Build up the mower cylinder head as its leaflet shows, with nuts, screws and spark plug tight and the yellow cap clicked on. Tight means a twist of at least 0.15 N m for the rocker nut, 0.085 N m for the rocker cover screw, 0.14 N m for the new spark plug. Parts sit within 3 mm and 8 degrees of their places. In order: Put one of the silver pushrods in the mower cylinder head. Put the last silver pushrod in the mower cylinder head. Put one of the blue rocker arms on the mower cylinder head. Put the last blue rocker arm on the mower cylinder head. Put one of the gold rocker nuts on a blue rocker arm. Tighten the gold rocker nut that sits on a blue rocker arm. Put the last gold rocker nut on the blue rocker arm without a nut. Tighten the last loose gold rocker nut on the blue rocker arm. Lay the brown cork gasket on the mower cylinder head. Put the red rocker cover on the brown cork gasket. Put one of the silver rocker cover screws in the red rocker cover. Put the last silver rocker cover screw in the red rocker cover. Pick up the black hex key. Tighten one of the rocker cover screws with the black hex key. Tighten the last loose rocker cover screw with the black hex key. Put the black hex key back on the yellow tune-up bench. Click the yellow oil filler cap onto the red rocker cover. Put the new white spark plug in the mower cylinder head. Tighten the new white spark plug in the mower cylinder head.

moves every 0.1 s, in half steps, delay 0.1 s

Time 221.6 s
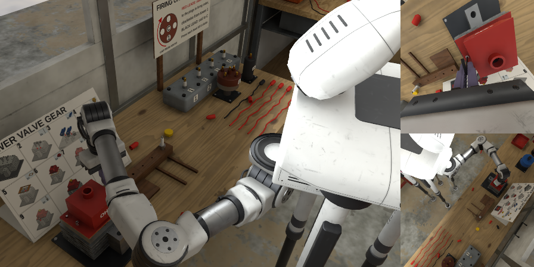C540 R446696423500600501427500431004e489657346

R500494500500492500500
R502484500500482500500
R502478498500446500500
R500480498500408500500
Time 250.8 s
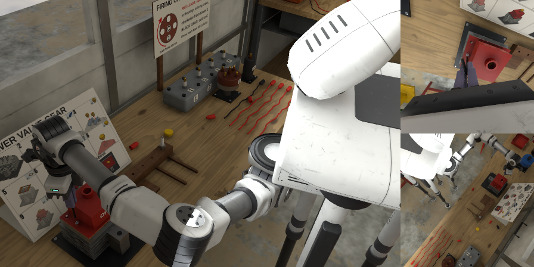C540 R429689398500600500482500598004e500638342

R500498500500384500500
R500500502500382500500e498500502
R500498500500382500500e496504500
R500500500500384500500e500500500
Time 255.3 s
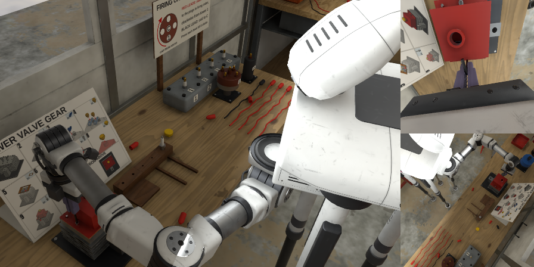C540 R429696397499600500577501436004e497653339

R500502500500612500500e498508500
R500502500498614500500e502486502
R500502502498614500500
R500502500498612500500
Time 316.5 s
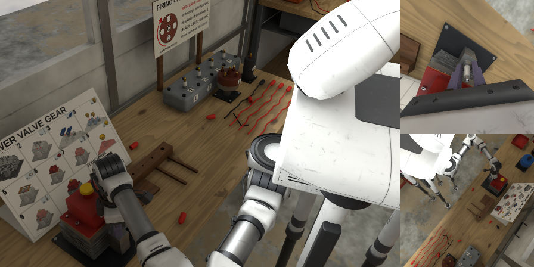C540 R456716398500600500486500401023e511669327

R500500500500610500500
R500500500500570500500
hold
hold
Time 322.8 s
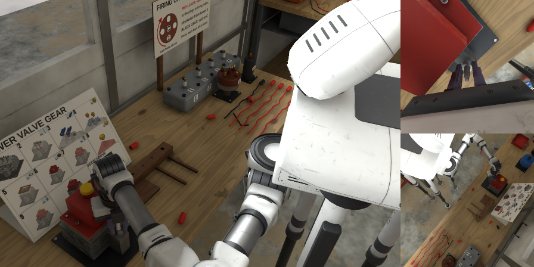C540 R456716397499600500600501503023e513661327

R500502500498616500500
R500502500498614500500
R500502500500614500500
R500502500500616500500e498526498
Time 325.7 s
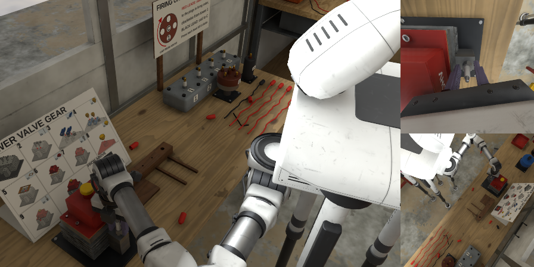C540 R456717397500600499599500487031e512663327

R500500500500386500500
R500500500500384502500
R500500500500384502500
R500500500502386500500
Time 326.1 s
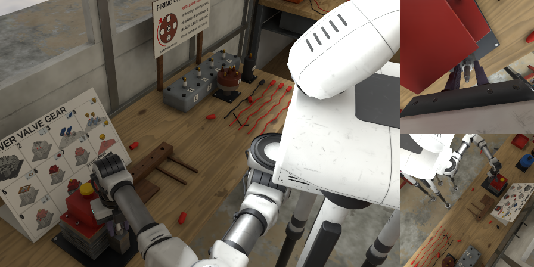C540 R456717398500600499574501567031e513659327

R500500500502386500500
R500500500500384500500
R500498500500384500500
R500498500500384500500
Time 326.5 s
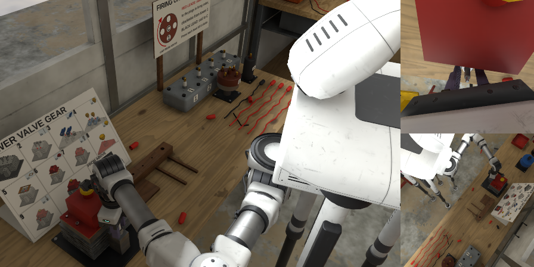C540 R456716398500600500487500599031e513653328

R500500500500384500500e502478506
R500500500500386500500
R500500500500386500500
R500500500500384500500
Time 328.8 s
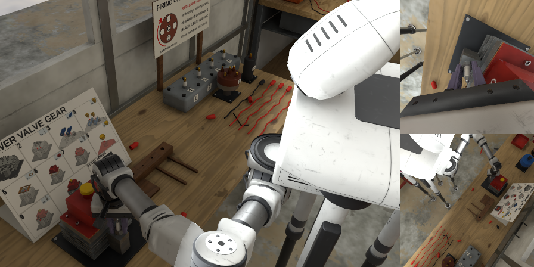C540 R456717398500600500402500519023e515645330

R502500500500614500500
R502498500500616500500
R500500500500616500500
R500500500500616500500
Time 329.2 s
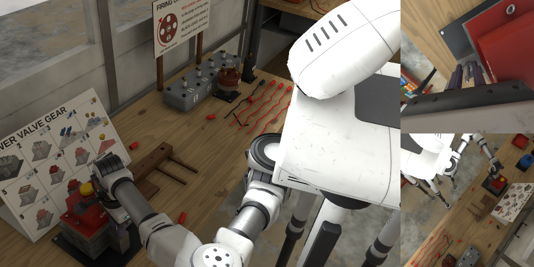C540 R456717398500600500451500587023e514651328

R500500500500616500500e496528496
R502500500500614500500
R500500500500614500500
R500500500500616500500
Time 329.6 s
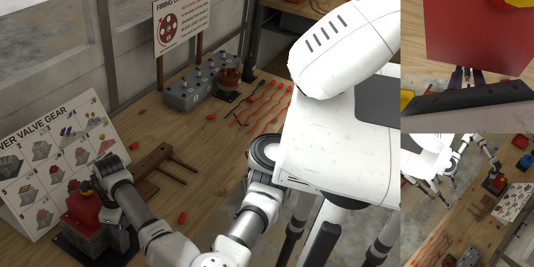C540 R456717398500600500534500594023e513657327

R500500498500616500500
R500500498500616500500
R500500500500616500500e496526498
R500500500500616500500
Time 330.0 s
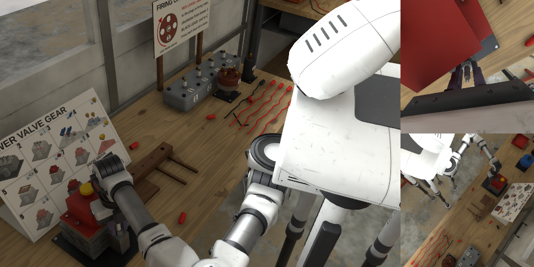C540 R456717398500600500594500535023e512662327

R500500500500616500500
R500500498500614500500
R500500498500614500500
R500500498500616500500
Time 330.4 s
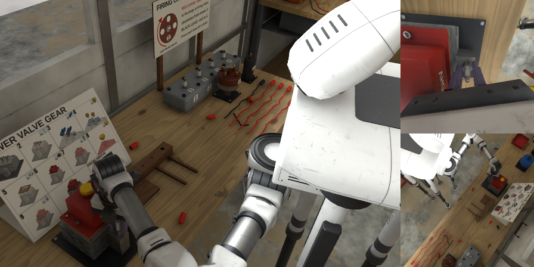C540 R456717397500600500587500451023e512665327

R500500498500616500500
R500500500500616500500
R500500500500616500500
R498500500500616500500
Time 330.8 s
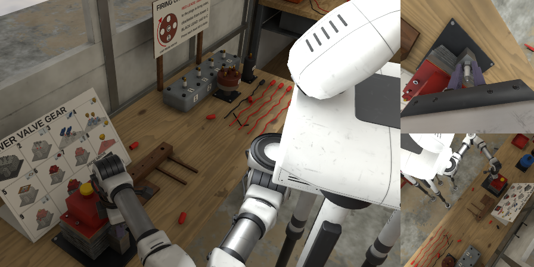C540 R456717397500600500519500402022e511668327

R498500500500616500500
R498500500500608500500e498516500
R498500500500566500500
R498500500500524500500
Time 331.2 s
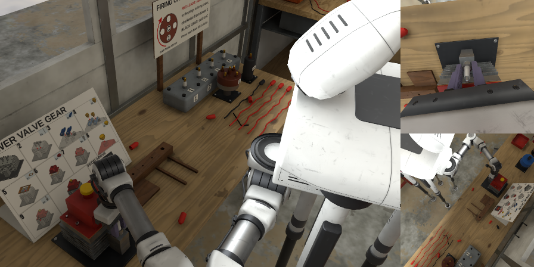C540 R456717398501600500443500418022e511671327

hold
hold
R498500500500498502514
R498500500500498502508
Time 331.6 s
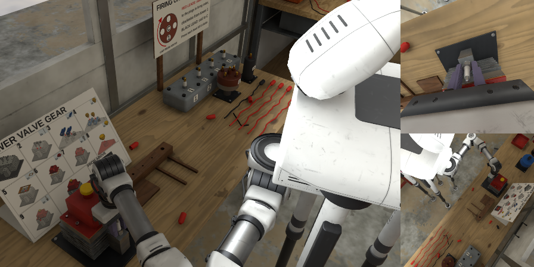C540 R456717398500600500439500421022e511671327

hold
hold
R500500500500492500500
R502500500500452500500
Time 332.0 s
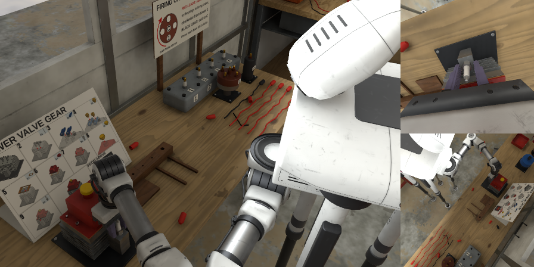C540 R456717398500600500441500419030e511670327

R502500500500408500500
R502500500500388500500
R500500500500384500500
R500500500500384500500
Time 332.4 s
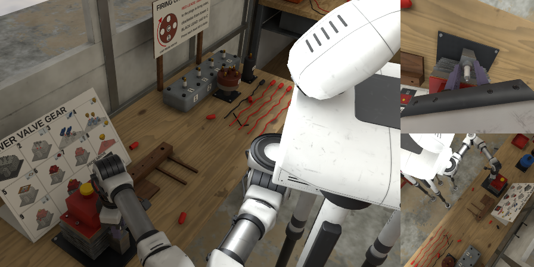C540 R456717397500600500524500403030e511668327

R500500500502384500500e502496500
R500500500500386500500
R500500500500386500500
R500500502500384500500
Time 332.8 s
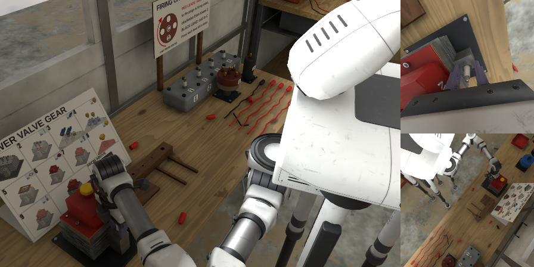C540 R456717397500600500584500445030e512665327

R500500502500384500500
R500500500500384500500
R500500500500384502500
R500498500500386502500
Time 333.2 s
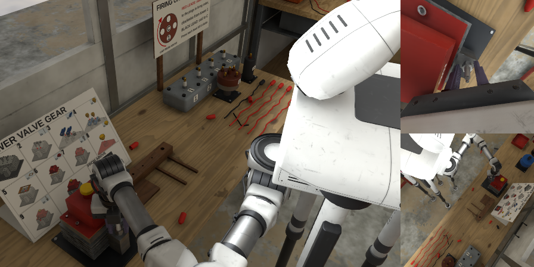C540 R456717398500600500596500529030e512661327

R500498500500386500500e502488500
R500500500500384500500
R500500500500384500500
R500500500500384500500
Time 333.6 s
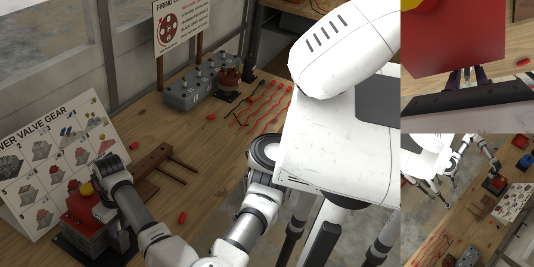C540 R456717398500600499530501595030e513657327

R500500500502384500500
R500500500500386500500
R500500500500386500500
R500500500500384500500
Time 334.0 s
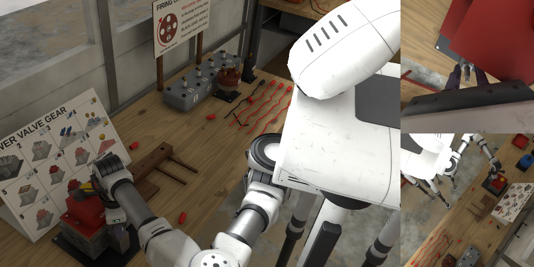C540 R456717398500600500456500590030e514652328

R500500500500384500500e504478504
R500500498500384500500
R500500498500384500500
R500498500500386500500
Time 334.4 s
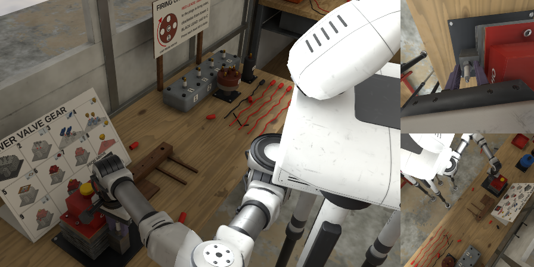C540 R456717398500600500401500514030e515646329

R500498500500394500500e501476508
R500500500500432500500
hold
R502500500500496500500
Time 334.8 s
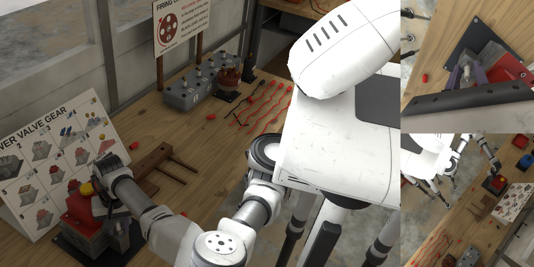C540 R456717398500600500404500473030e515642331

hold
R500500500
R498500500500502500486
hold
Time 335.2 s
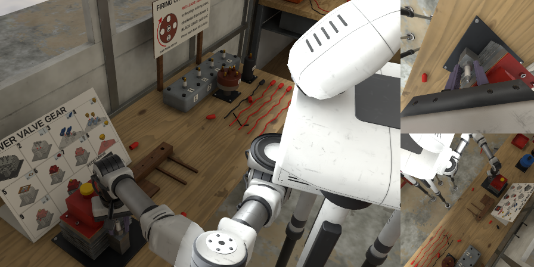C540 R456717398500600500404500473030e515642330

R500500500500500500500
hold
R500500500500508500500
R500500500500548500500
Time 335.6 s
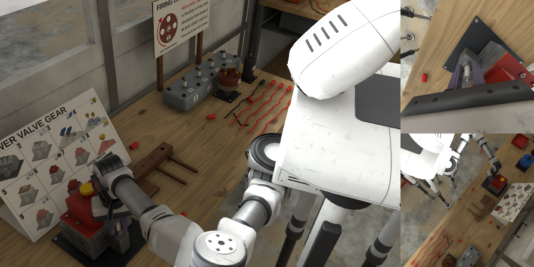C540 R456717398500600500403500476022e515642330

R500500500500590500500
R500500500500612500500
R502500500500616500500
R502500500500616500500
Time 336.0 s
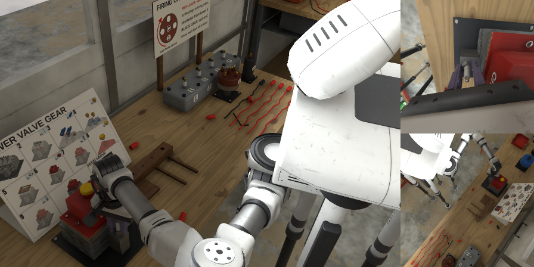C540 R456717398500600500419500558022e514648329

R502500500500616500500
R502500500500616500500e496532494
R502500500500616500500
R502500500500614500500
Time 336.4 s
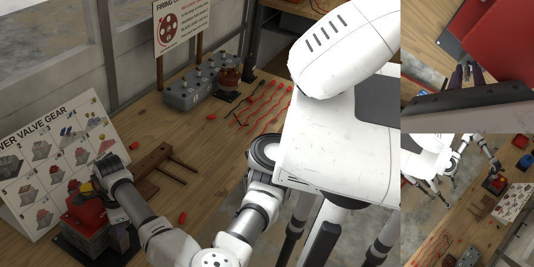C540 R456717398500600500481500598022e514654328

R502500500500614500500
R502500500500616500500
R502500500500616500500
R502500500500616500500
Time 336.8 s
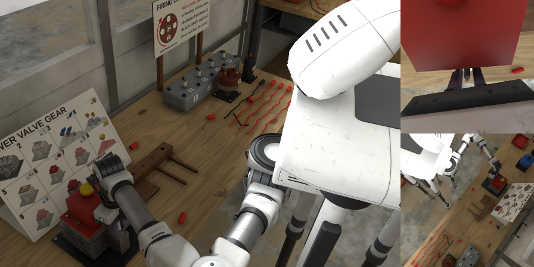C540 R456717398500600500562500578022e513658327

R502500500498616500500
R502500498498616500500e496522500
R502500498500616500500
R500500498500616500500
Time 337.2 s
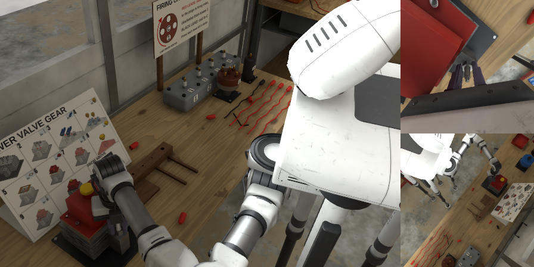C540 R456717398500600500600500503022e512663327

R500502498498616500500
R500502498498616500500
R500502498500616500500
R500502498500616500500
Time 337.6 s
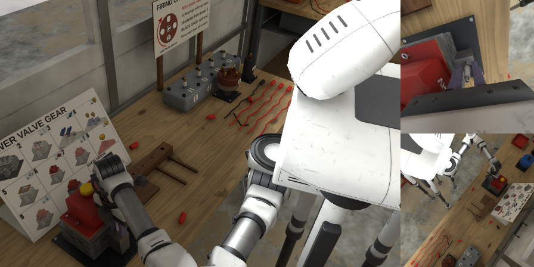C540 R456717397500600500566500425022e512666327

R500500498500614500500
R500500498500614500500
R500500500500616500500
R500500500500616500500
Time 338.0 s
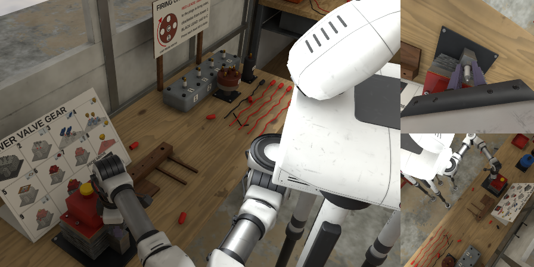C540 R456717398500600500486500401022e511669327

R500500500500608500500
R500500500500568500500
R500500500500524500500
hold
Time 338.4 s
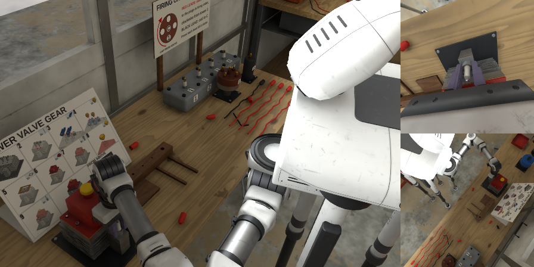C540 R456717398500600500439500421023e511670327

hold
R500500500500500500514
R500500500500500500508
hold
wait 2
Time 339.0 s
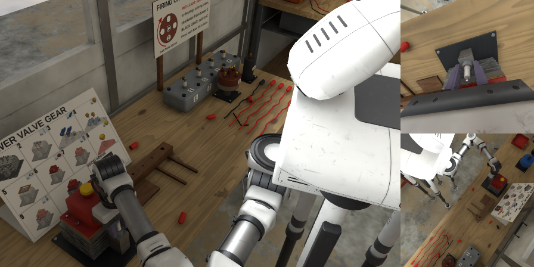C540 R456717398500600500439500421031e511670327

hold
R500500500500476500500e498508500
R500500500500432500500
R500502500500402500500
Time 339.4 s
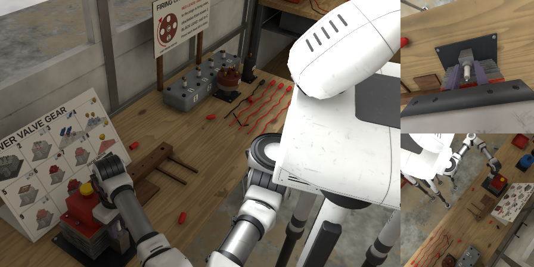C540 R456717398500600500459500409031e511671327

R500502500500392500500
R500500500500390500500
R500500500500390500500
R500500500500390500500
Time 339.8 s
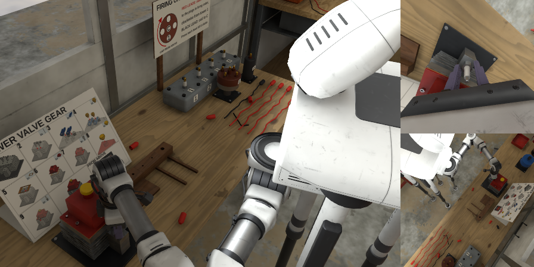C540 R456717397500600500538500408031e511668327

R500500500500390500500
R500500500500390500500
R500498500500392500500
R500498500500392500500
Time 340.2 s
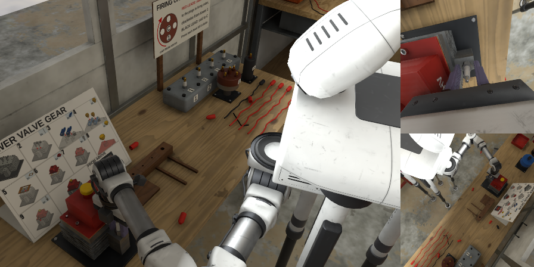C540 R456717397500600500594500465031e512664327

R500500500500390500500
R500500500500390502500
R500500500500390502500e504488500
R500500500500390500500
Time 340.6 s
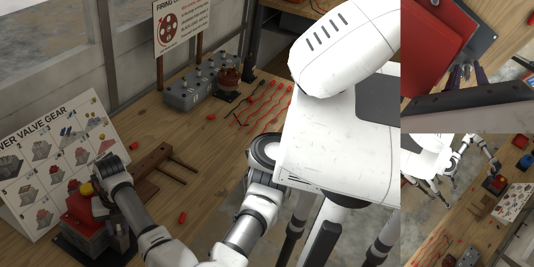C540 R456717397499600499589501545031e513661327

R500500500500390500500
R500500500500416500500
R500500500500460500500
hold
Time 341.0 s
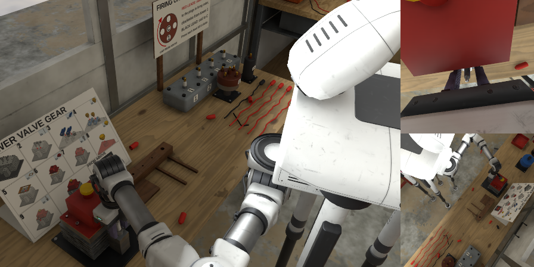C540 R456717397500600499549501587031e513658327

hold
R500500500500500500486
hold
hold
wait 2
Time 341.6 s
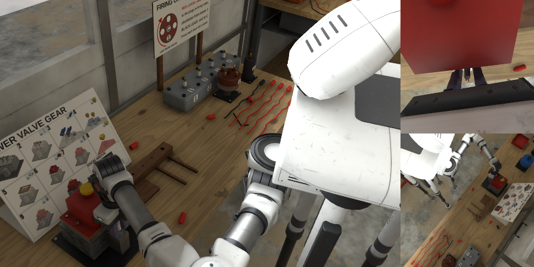C540 R456717398500600499549501587023e513658327

hold
R500500500500508500500
R500500500500544500500
R500500500500580500500
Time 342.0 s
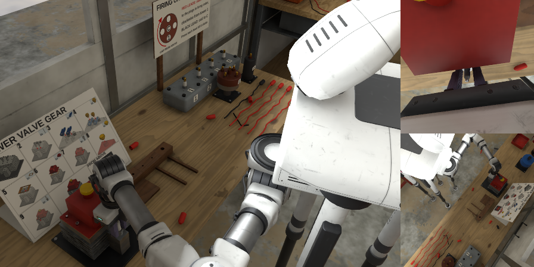C540 R456717398500600499560501580023e513659327

R500500500500598500500
R500500500500602500500
R500502500500604500500
R500502500500604500500e498524498
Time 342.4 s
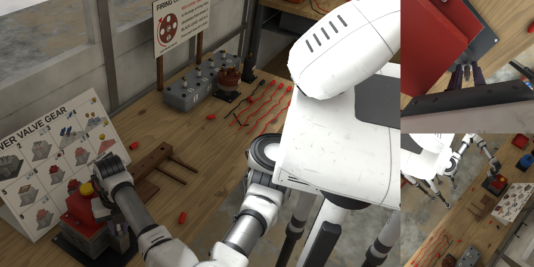C540 R456717397499600500599501517023e512662327

R502500500500602500500
R502500500500602500500
R502500500500602498500
R502500500500602500500
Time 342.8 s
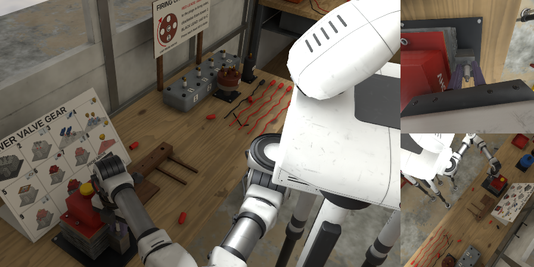C540 R456717397499600500583500444023e512666327

R502500500500604500500
R502500500500604498500
R502500500500602498500
R502502500500600500500
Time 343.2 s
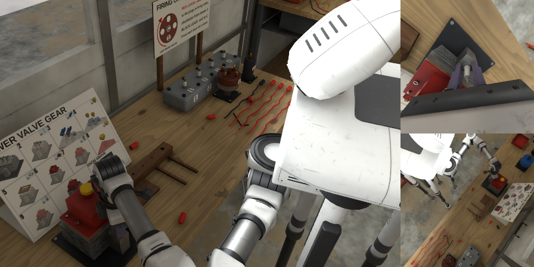C540 R456717397500600501521501402023e512668327

R502502500500584500500
R500502500498564500500
R500500500498536500500
R500500500500514500500
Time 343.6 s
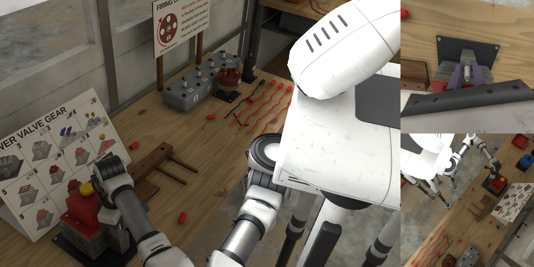C540 R456717398500600500474500403023e511669327

hold
hold
R500500500500516500500
R500500500500530500500
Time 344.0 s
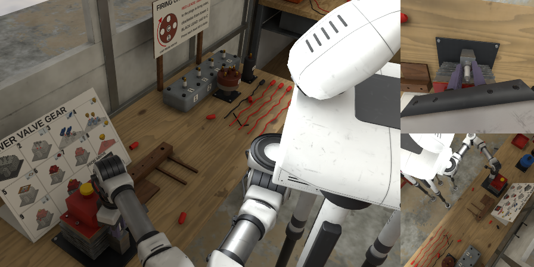C540 R456717398500600500469500405023e511669327

R500500500500522500500
R500500500500508500500
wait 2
R500500500500502500514
R500500500500502500508
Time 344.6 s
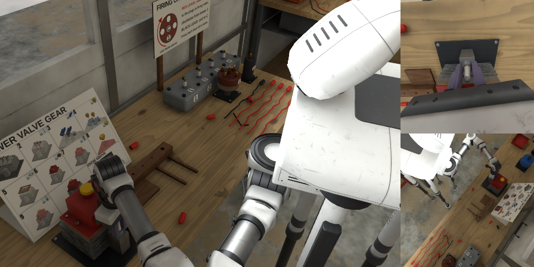C540 R456717398500600500460500408023e511670327

hold
hold
hold
hold
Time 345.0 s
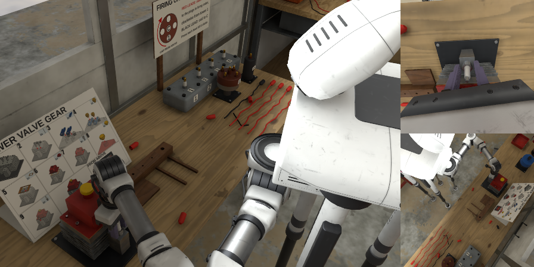C540 R456717398500600500459500409031e511670327

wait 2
R500486500
R502466500e498488502
R502436500e498466504
R506410498500498500529e510422503
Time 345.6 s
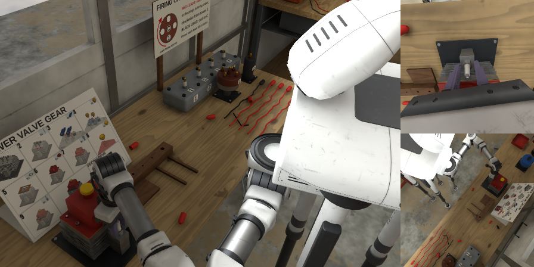C540 R456712398500600500459500409031e511666327

R522394497500486500500e522410501
R544388497500472500500e534422498
R564396494500462498500e549434493
R575406491500454498500e563438490
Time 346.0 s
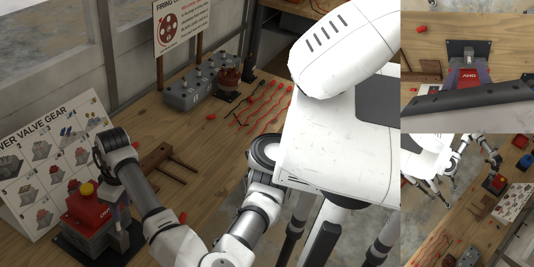C540 R463689397499600500473500404053e519648327

R573416491500452500500e567442492
R564430494500456500500e560452496
R548452495502468498500e544466501
R530472496502480498500
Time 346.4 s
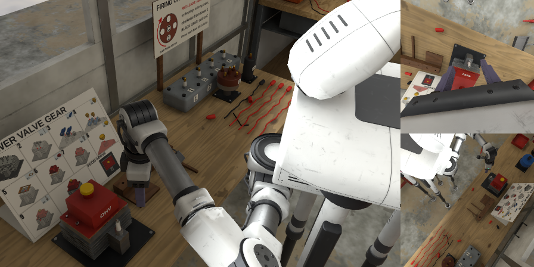C540 R478672395499600500505500400060e531638326

R514488499
R504498500500498498500
hold
hold
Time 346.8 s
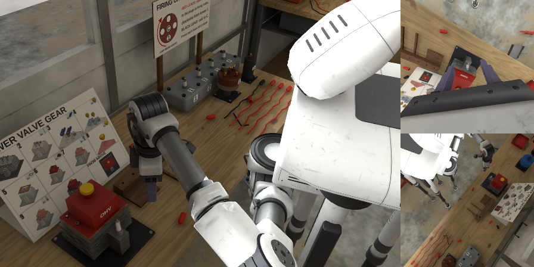C540 R480670395500600500511500401060e533637326

hold
hold
hold
hold
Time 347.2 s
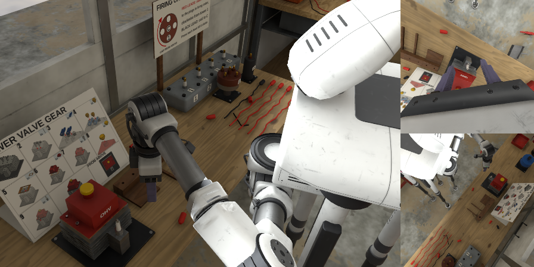C540 R480670395500600500511500401060e533637326

hold
hold
hold
hold
